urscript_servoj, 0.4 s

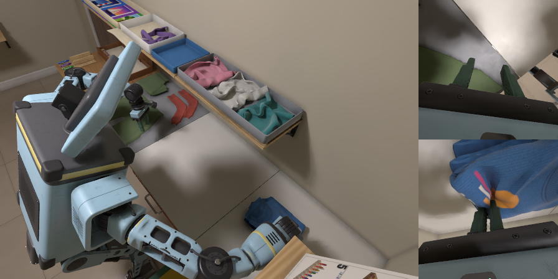R joints 96 71 -85 66 93 -48 -6, 578 -612 835, 45 0 -89, 1 100 0, 7. L joints 98 64 -81 124 85 -80 4, 407 251 882, 0 -17 -98, -82 -56 10, 50. Torso joints 416. Base. Camera 63 -659 1831, 44 49 -75, 77 -64 3
servoj([1.6674, 1.2333, -1.4870, 1.1499, 1.6203, -0.8290, -0.1082]) # right
rq_move(238) # right
servoj([1.7070, 1.1137, -1.4141, 2.1649, 1.4795, -1.3949, 0.0716]) # left
rq_move(138) # left
set_torso([0.416])
set_base([0.000, 0.000, 0.0000])

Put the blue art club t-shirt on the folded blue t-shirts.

servoj([1.6660, 1.2260, -1.4796, 1.1184, 1.6344, -0.8404, -0.1484]) # right
rq_move(189) # right
